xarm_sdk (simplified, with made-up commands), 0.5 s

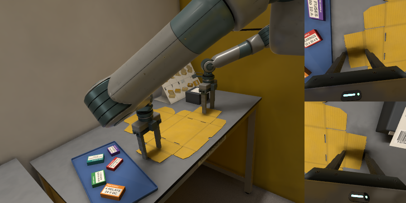R 575 -222 21, -1 4 -100, 12 -99 -4, 80. L 516 266 21, 0 -4 -100, 12 -99 4, 80. Base. Camera -135 725 584, 74 -56 -38, -64 -76 -12
right.set_servo_cartesian([574.7, -222.2, 21.1, -177.5, 0.5, 6.8])
right.set_gripper_position(530)
left.set_servo_cartesian([515.9, 265.6, 21.4, 177.6, 0.2, 6.8])
left.set_gripper_position(532)
base.move(0.0, 0.0, 0.0)

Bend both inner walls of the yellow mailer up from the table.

right.set_servo_cartesian([573.3, -202.7, 32.2, -177.3, 0.3, 6.8])
left.set_servo_cartesian([518.7, 245.7, 32.1, 177.4, 0.0, 6.9])
base.move(-0.1, 0.1, 0.0)
